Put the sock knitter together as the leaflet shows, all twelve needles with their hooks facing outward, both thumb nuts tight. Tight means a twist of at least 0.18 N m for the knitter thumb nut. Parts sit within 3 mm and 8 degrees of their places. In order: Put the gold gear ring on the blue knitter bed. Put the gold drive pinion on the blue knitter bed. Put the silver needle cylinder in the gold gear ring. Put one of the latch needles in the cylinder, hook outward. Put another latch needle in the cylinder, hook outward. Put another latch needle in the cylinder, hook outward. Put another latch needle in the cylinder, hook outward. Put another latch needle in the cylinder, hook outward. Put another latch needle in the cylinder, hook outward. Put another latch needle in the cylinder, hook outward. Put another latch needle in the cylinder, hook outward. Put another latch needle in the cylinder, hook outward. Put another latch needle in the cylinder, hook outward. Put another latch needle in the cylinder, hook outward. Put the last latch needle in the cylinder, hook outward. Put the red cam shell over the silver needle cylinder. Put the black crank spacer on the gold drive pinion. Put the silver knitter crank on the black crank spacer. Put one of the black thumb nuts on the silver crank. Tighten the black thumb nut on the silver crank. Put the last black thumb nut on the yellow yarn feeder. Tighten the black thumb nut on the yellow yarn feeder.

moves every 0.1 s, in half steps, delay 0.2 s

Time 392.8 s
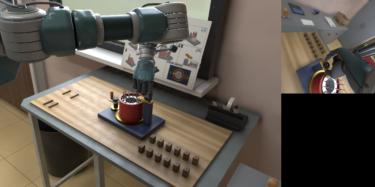C529 R509620460500600500490500401011t503530624i528566625m506545569r490541562l478541556e517539413

Rt511513498i493487496
Rt512508499i495491497
Ri495491497
Rt512508498i494491496
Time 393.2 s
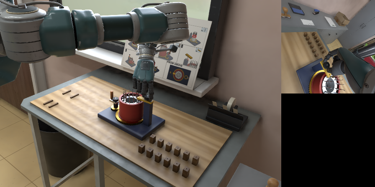C529 R509620460500600500490500401000t502538624i528559625m506545569r490541562l478541556e517539413

Rt512509497i493491496
Rt513510496i493490496
Rt513512496i494489496
Rt513513495i495488495
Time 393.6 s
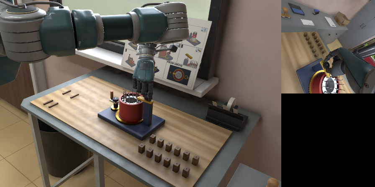C529 R509620460500600500490500401003t505535624i526561625m506545569r490541562l478541556e517539413

Ri496488496
Rt509516495
Rt503499499i498503500
Rt502497499i499505500
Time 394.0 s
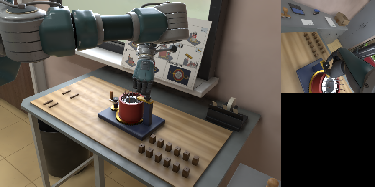C529 R509620460500600500490500401009t513530625i517564625m506545569r490541562l478541556e517539413

Rt500497500i500505500
Rt495499500i506503500
Rt488502500i512498500
Rt485506500i515494500
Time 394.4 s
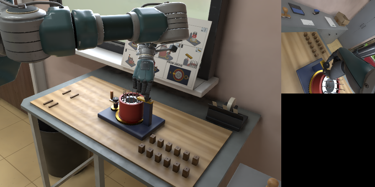C529 R509620460500600500490500401014t516528624i515569625m506545569r490541562l478541556e517539413

Rt488508500i511492500
Rt497510500i503491499
Rt506513499i496488498
Rt511514498i493486496
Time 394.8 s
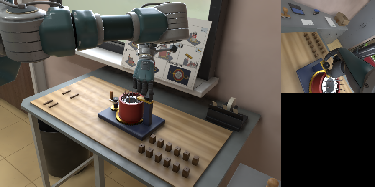C529 R509620460500600500490500401008t501531624i530565625m506545569r490541562l478541556e517539413

Rt513509499i494490497
Ri494490496
Rt512508498i493491496
Rt512509497
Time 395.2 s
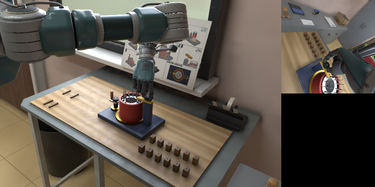C529 R509620460500600500489500401001t502537624i529560625m506545569r490541562l478541556e517539413

Rt513511496i493490495
Rt513512495i494489495
Rt513513495i494488495
Rt512514495i496487496
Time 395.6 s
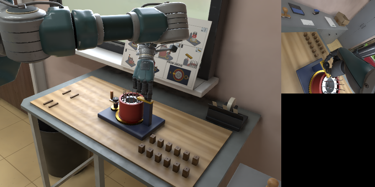C529 R509620460500600500490500401006t506534624i524563625m506545569r490541562l478541556e517539413

hold
Rt505500500i499501500
Rt503497500i500504500
Rt502496500i500505500
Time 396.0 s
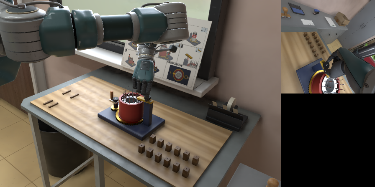C529 R509620460500600500490500401009t514531624i515565625m506545569r490541562l478541556e517539413

Rt497497500i503503500
Rt490500500i509500500
Rt485505500i514495500
Rt485508500i513493500
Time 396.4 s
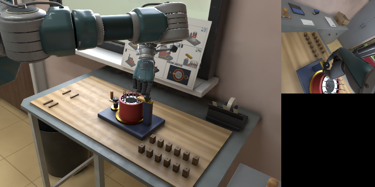C529 R509620460500600500490500401015t516527624i516570625m506545569r490541562l478541556e517539413

Rt493509499i506492499
Rt503512498i498489498
Rt511514498i494486497
Rt513508499i494489497
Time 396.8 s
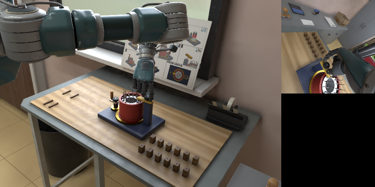C529 R509620460500600500489500401006t499533625i531563625m506545569r490541562l478541556e517539413

hold
Rt512508498i494491496
Rt512509498i494491496
Rt512510497i494490496
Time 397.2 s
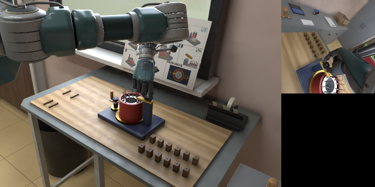C529 R509620460500600500490500401001t504536624i528560625m506545569r490541562l478541556e517539413

Rt512511496i493489496
Rt512512495
Rt512513495i495488495
Rt510515495i497487496
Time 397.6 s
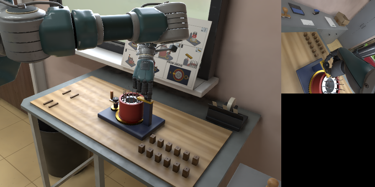C529 R509620460500600500490500401006t508533625i523563625m506545569r490541562l478541556e517539413

Rt505500500i496501500
Rt503498500i498503500
Rt502496500i499505500
Rt500497499i501504499
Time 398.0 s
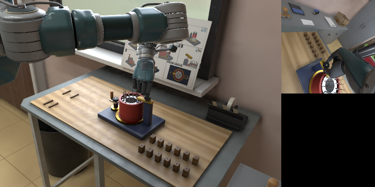C529 R509620461500600500490500401009t515531625i515565625m506545569r490541562l478541556e517539413

Rt493499500i507502500
Rt486503500i512497500
Rt484507500i514493500
Rt490509499i510492499
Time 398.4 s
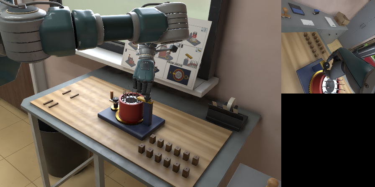C529 R509620460500600500490500401015t515527624i517570625m506545569r490541562l478541556e517539413

Rt499510499i502491499
Rt508513499i495488498
Rt511513498i493487496
Rt512508499i494491497
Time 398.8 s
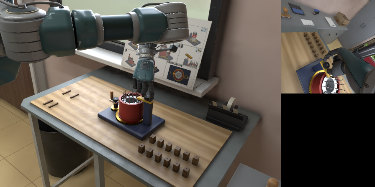C529 R509620460500600500490500401003t500535624i531561624m506545569r490541562l478541556e517539413

hold
Rt512508498i494491496
Rt512509497i494491496
Rt513510496i494490495
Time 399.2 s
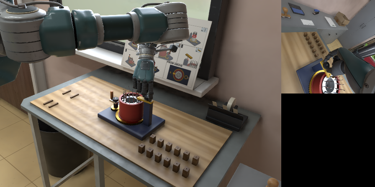C529 R509620460500600500490500401001t503536624i527560625m506545569r490541562l478541556e517539413

Rt513512496i494489496
Rt513513496i495488496
Rt512514495i496488496
Ri498487496
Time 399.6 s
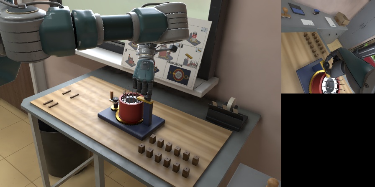C529 R509620460500600500490500401007t508532624i522563625m506545569r490541562l478541556e517539413

R498500499t504500499i497502500
Rt503497499i498505500
Rt501497500i499505500
Rt496498500i504503500
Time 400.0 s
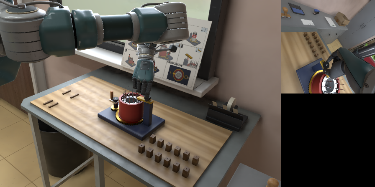C529 R509620461500600500490500401010t515530624i516565625m506545569r490541562l478541556e517539413

Rt489501500i511499500
Rt484506500i514495500
Rt486508500i512493500
Rt495509500i505492499
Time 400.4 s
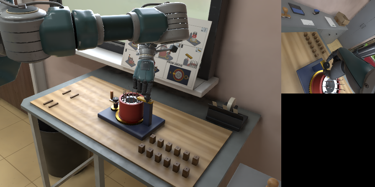C529 R509620460500600500490500401015t512527624i519569625m506545569r490541562l478541556e517539413

Rt505512499i498489498
Rt511514498i493486496
Rt513509499i494489497
Ri494490497
